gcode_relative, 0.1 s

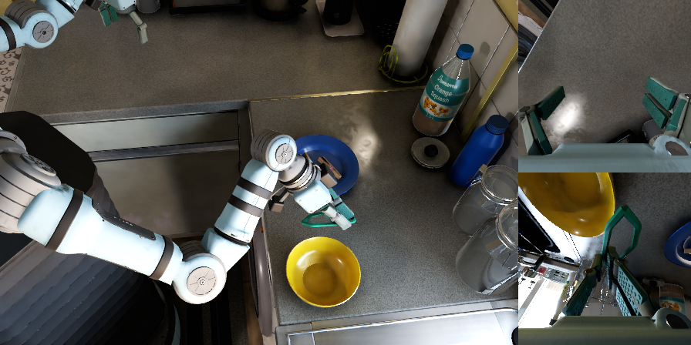R 428 -550 120, 27 -57 -78, 67 69 -27, 7. L 552 212 119, 0 0 -100, 0 100 0, 120. Camera -13 -683 891, 45 35 -82, 62 -78 1

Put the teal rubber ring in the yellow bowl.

T1 G91 G1 X-19.7 Y-10.5 Z0.1 A-1.4 B1.5 C-0.1 S6.7
